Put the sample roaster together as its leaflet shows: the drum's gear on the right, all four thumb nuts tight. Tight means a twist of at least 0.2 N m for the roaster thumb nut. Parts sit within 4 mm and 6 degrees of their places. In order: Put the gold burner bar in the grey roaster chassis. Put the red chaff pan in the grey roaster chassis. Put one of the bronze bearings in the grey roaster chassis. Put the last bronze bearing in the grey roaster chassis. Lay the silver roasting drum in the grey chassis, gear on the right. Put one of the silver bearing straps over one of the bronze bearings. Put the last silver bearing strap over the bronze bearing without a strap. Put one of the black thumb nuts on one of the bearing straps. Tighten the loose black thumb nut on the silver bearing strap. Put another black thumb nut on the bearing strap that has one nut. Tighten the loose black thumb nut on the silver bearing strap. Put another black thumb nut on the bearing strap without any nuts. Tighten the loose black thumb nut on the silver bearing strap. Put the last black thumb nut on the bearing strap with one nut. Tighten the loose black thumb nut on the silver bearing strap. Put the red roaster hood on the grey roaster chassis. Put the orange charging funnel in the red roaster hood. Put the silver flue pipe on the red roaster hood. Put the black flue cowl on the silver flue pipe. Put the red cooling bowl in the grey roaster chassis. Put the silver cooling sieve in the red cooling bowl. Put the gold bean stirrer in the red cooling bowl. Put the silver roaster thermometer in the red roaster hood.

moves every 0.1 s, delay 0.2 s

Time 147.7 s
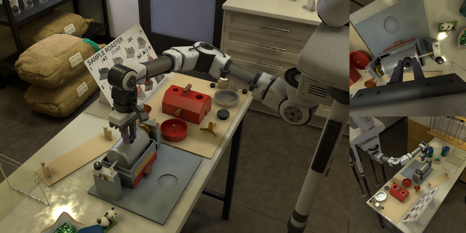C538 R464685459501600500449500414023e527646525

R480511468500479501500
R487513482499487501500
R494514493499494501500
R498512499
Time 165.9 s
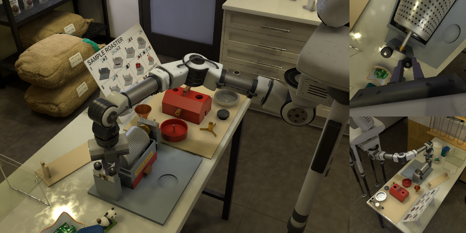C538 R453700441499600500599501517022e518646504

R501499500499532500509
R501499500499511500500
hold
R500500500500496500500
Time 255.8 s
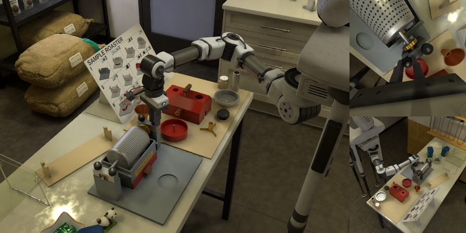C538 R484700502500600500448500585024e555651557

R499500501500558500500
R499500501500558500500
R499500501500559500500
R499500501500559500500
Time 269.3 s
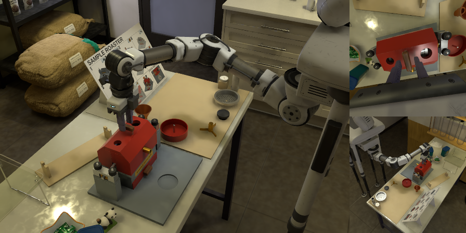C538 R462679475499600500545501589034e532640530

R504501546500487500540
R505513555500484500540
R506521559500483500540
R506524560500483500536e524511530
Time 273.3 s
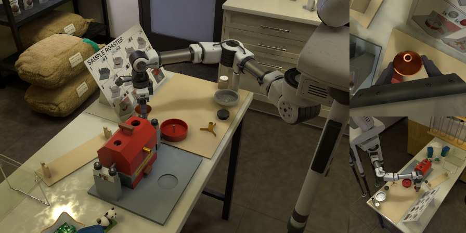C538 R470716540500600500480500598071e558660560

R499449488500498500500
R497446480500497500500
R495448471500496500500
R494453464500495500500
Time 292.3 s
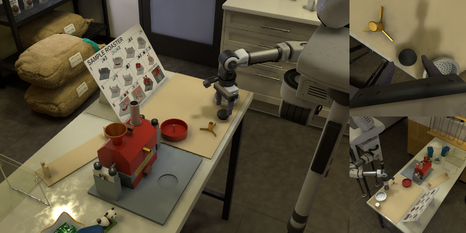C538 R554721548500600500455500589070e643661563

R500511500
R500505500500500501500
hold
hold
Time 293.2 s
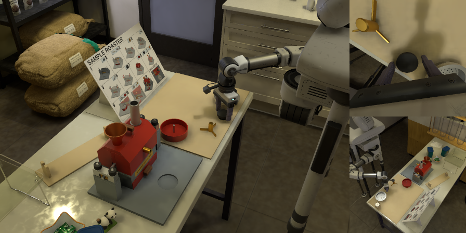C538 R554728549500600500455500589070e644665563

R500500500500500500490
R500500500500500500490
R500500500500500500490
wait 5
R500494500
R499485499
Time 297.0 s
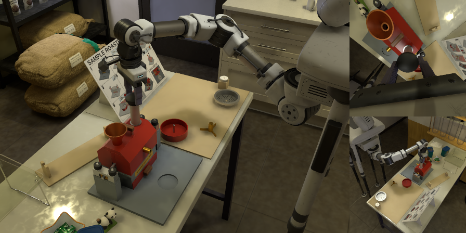C538 R469663487500600500445500583053e543625535

R499501501
R499502502
R500505501
R500507500
R500508500
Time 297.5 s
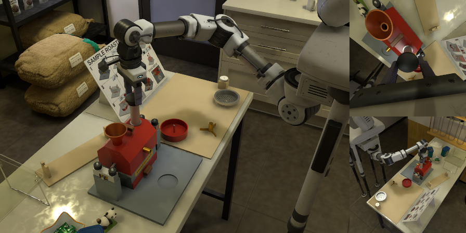C538 R469663487500600500445500583053e543626535

R500507501
R500505501
hold
hold
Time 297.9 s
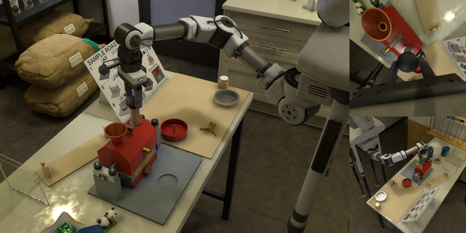C538 R469667487500600500445500583053e543627536

hold
R500500500500500499518
hold
R500500500500500500500
hold
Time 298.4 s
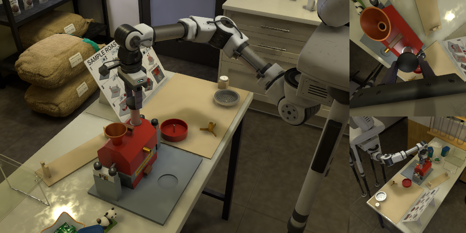C538 R469667487500600500445500583053e542627536

hold
hold
hold
hold
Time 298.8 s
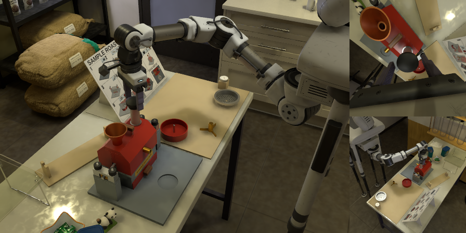C538 R469667487500600500445500583071e542627536

R500493500
R501485501
R506478506500501500500
R513477514
R523489525500502500500
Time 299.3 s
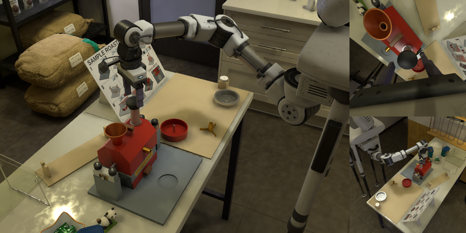C538 R469663488500600500445500583071e543626535

R532505535500504500460
R536517540500504500460
R537525541500504499460
R536533537500504499460
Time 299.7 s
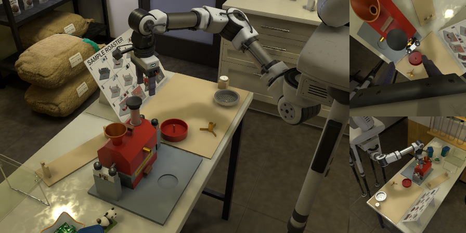C538 R480661500500600500449500586071e553623543

R532541533500503500472
R526549527500503500500
R520555522
R513558516500501499500
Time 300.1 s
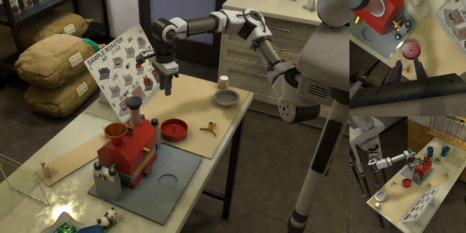C538 R495677515499600500453499588026e571630558

R508559510500501499500
R505555505500501500500
R504548503
R502535501
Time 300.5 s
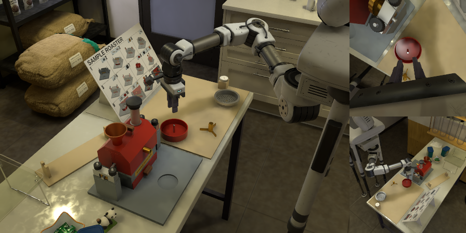C538 R501702521500600500455500589026e579641565

R501521500
R500509500
hold
hold
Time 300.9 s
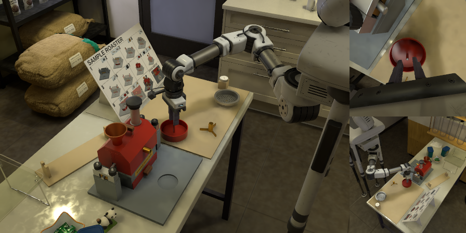C538 R502715521500600500455500589026e579649567

R500500500
hold
R501502500
R501507499
R501513499
R501520499
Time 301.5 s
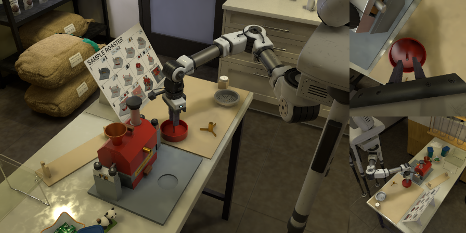C538 R502716522500600500455500589026e579649567

R501521500
R500517500
R500510500e499509501
R500504500
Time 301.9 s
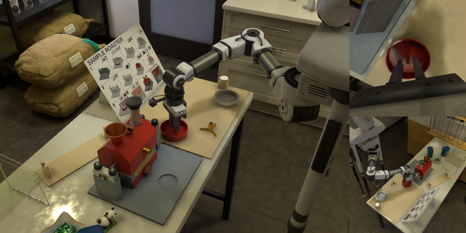C538 R502724521500600500455500589026e579653568

hold
hold
R500500500500500500474
hold
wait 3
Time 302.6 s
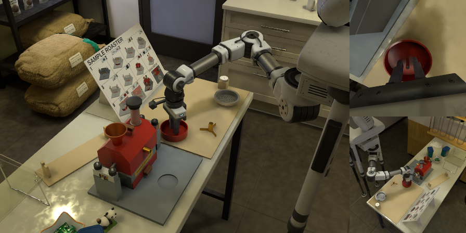C538 R502726521500600500455500589026e578655568

hold
hold
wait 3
R500493500
R501486499
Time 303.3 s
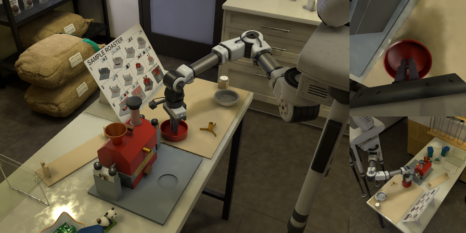C538 R502726521500600500455500589007e578655568

R506481491500498500500
R512480480500494500500
R518483463500490500500
R521487449500487499500
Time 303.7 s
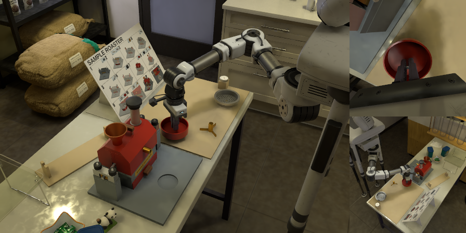C538 R503721520500600500454500589007e579652568

R517491442500484499500
R510494439499483500500
R500495439499482500500
R491496440500482500500
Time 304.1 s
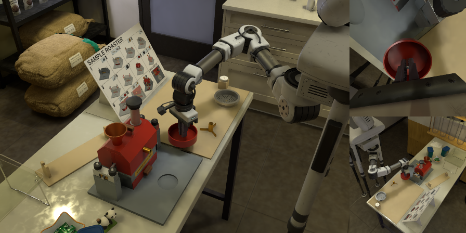C538 R511716500500600501438500579007e572648565

R481499441500483500500
R475503445499484500500
R472508454499486500500
R473512465500489501500
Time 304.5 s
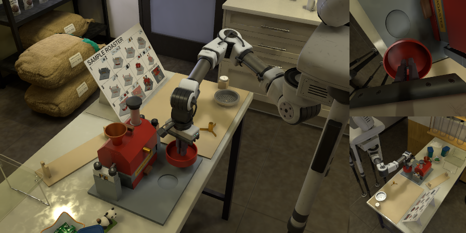C538 R507714473500600501420500559007e550647552

R482514480500494501500
R492513493
R498511500499499500500
R500509501
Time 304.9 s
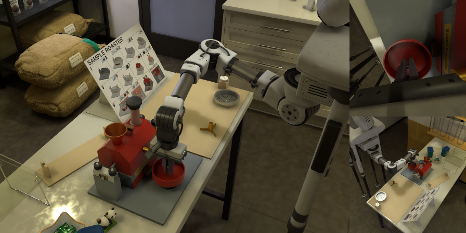C538 R496719458500600501411500545007e535651539

hold
R500501500
hold
hold
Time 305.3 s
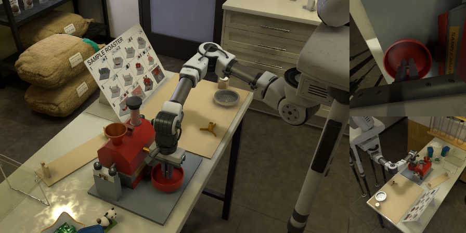C538 R496724458501600500410501544007e534653539

R500500501
R501501501
R501503500501500501500
R500505500
R500506500500500500500
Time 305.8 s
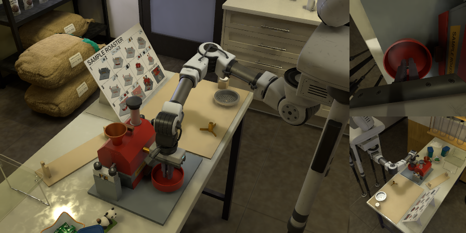C538 R496724458500600500410500545007e534653539

R500505500
R500503500
hold
hold
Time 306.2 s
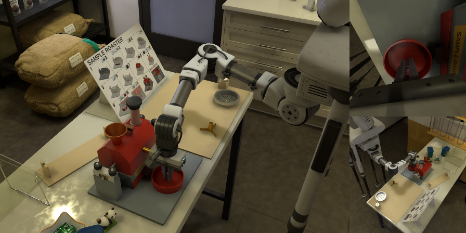C538 R496727458500600500410500545007e534654539

hold
R500500501500500500518
hold
hold
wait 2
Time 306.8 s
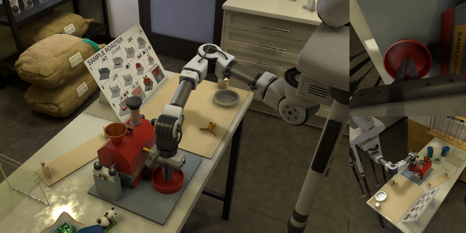C538 R496727458500600500410500545007e534655539

hold
hold
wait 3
R501493500
R501485501
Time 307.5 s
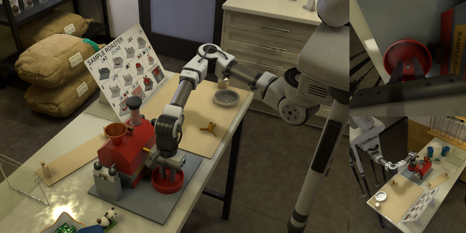C538 R496727458500600500410500545025e534654539

R504474506e508490507
R509468514500501500505e515487514
R518473530
R525482544500501500500
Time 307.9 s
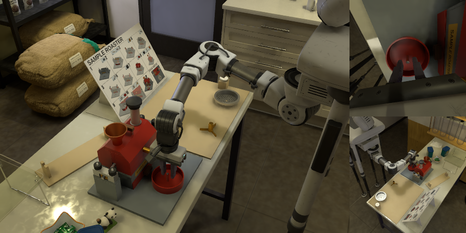C538 R497720459500600500410500545025e536652540

R530491551500502500500
R532497553500502499497
R532501553500501499500
R532502553500501499500
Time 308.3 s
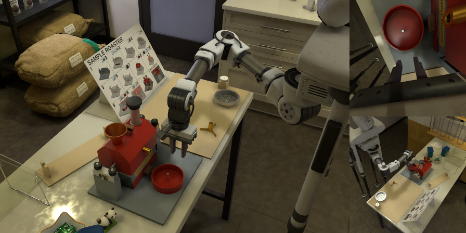C538 R507712476499600500412499547030e552647554

R532501553500502500507
R533500553e570509520
R534499552500502499500
R534499552
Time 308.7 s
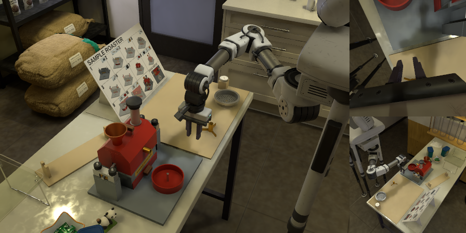C538 R521712499499600500413499549027e581649568

R534501553501501499500
R536502553501502500500
R536501552
R536501551500502499500
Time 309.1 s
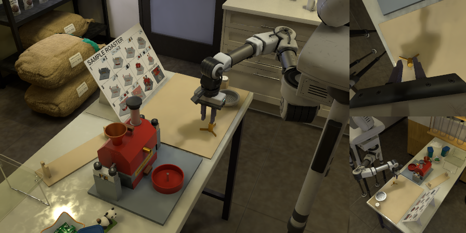C538 R537712522500600500414500550027e613653571

R536501551
R537500551501502500500
R538501551501502500500
R538503549e538510477
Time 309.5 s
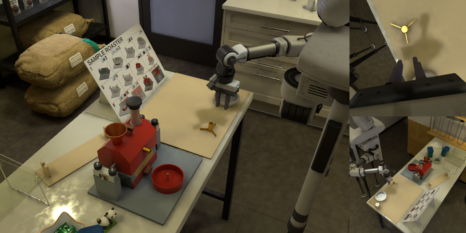C538 R553712544500600499415500553027e641657563

R534509544500501499500e529512481
R527514537
R516516523
R507515509501501500500
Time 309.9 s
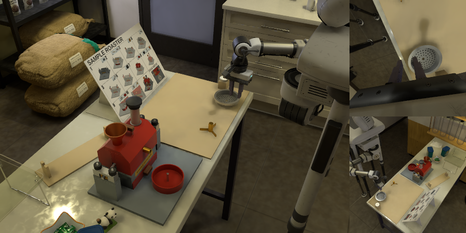C538 R569714565500600500416500555027e659661553

R501509502
hold
R500500500
hold
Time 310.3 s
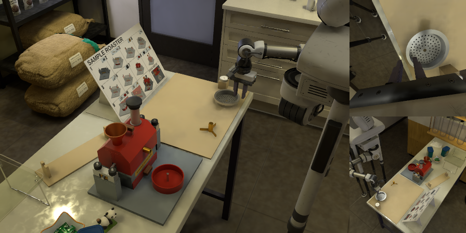C538 R574720571500600500417500555027e662664550

R500501500
R498504499
R497508497
R497514497
R498518499
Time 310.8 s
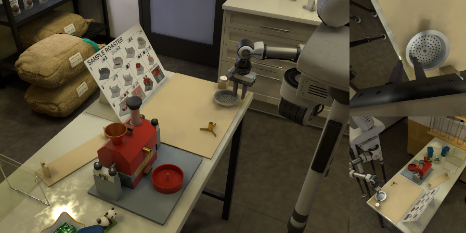C538 R574721571500600500417500555027e662664551

R499516500
R500511499
R500506499
R500502500
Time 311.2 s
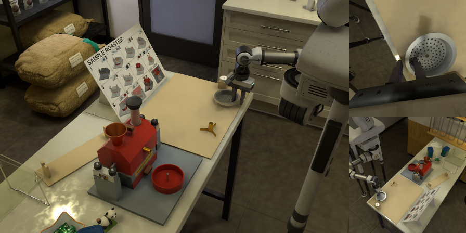C538 R573728570500600500417500555027e661667551

hold
R500500500500499500473
hold
hold
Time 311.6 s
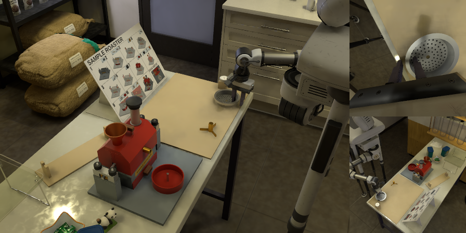C538 R573729570500600500417500555027e661668551

hold
hold
hold
hold
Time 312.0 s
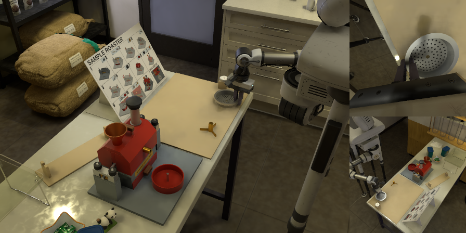C538 R573729570500600500416500555009e661668551

hold
R500492500
R499483499
R494474493
R488470484
R476473471500499500500
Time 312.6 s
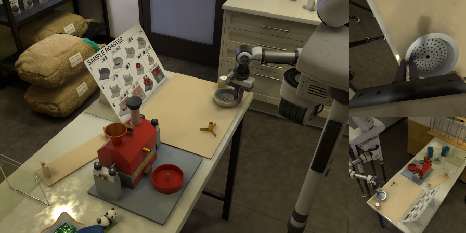C538 R573725570500600500416500555009e661666551

R466480460
R464483454499498500500e462489522
R465484451e458491522
R466485449500499500500
